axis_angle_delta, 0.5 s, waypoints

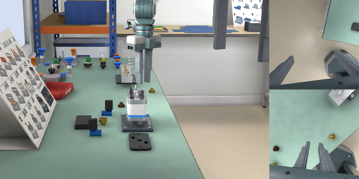R 474 -354 65, 1 0 -100, -96 -28 -1, 27. L 622 402 308, 0 0 -100, 0 -100 0, 128. Base. Camera 1125 1062 439, -39 -89 -26, -92 40 1

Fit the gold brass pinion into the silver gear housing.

right position: -5.8 -4.4 -2.5; rotation: -0.79 0.57 -0.23 0.3
left position: 0.0 0.0 0.0; rotation: 0.91 -0.34 -0.23 0.1
base: 0.0 0.0 0.0
